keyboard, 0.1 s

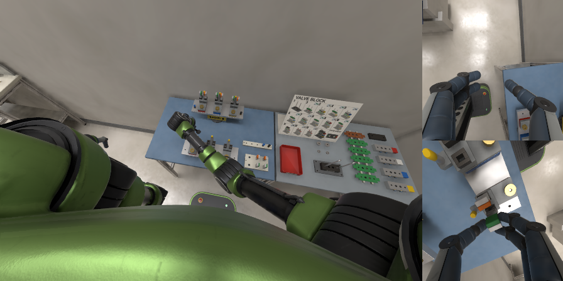R -131 785 419, -6 100 -4, -53 -6 -84, 12, tips 0 -16 145, 12 17 146, -12 9 144. L -519 625 245, -21 97 16, 37 -7 93, 41, tips 0 30 145, 12 -29 146, -12 -29 147. Base. Camera 962, 0 90 44, 100 0 0

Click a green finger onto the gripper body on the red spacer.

R> f1 w1 j1 x12
